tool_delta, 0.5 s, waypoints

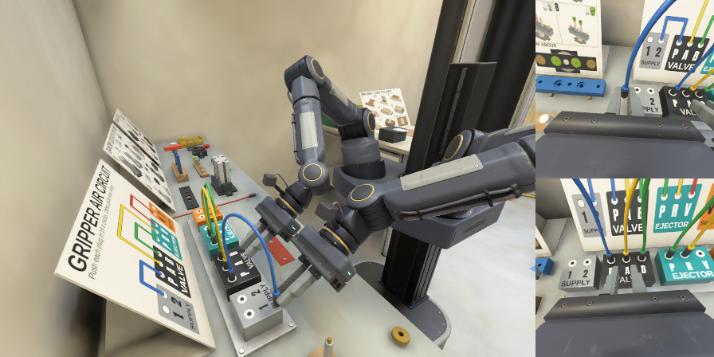R -60 379 438, -72 59 -36, -46 -2 89, 20. L 11 359 295, -76 52 -39, -46 0 89, 12. Base. Camera 468, -2 42 91, 100 4 0

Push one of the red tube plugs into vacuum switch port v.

R502561476500500500500 L508569538500501499488 B500500500
